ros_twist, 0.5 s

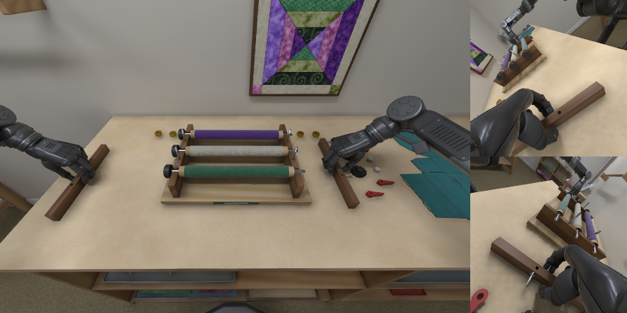R 536 -334 25, 0 0 -100, 1 100 0, 30, tips 15 24 124, 24 69 125, 6 69 125, -10 40 66, -21 39 58. L 498 482 26, -1 0 -100, 0 100 0, 30, tips 15 -24 124, 23 -69 125, 6 -69 125, -10 -40 64, -21 -39 58. Base. Head 0 36. Camera 154 0 461, 71 0 -70, 0 -100 0

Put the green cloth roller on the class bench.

right_twist: {linear: {x: 0.000, y: 0.000, z: 0.016}, angular: {x: 0.00, y: 0.00, z: 0.00}}
right_gripper: {position: 0.036}
right_thumb: {thumb_x: 0.000, thumb_y: -0.006, thumb_z: 0.000}
right_index: {index_x: 0.000, index_y: 0.006, index_z: 0.000}
right_middle: {middle_x: 0.000, middle_y: 0.008, middle_z: 0.000}
right_ring: {ring_x: 0.000, ring_y: 0.000, ring_z: 0.000}
right_little: {little_x: -0.001, little_y: 0.000, little_z: 0.002}
left_twist: {linear: {x: 0.001, y: -0.003, z: 0.141}, angular: {x: 0.00, y: 0.00, z: 0.23}}
left_gripper: {position: 0.030}
left_thumb: {thumb_x: 0.000, thumb_y: 0.000, thumb_z: 0.000}
left_index: {index_x: 0.000, index_y: 0.000, index_z: 0.000}
left_middle: {middle_x: 0.000, middle_y: 0.000, middle_z: 0.000}
left_ring: {ring_x: 0.000, ring_y: 0.000, ring_z: 0.000}
left_little: {little_x: 0.000, little_y: 0.000, little_z: 0.000}
cmd_vel: {linear: {x: 0.000, y: 0.000}, angular: {z: 0.000}}
head: {pan: 0.00, tilt: 0.00}
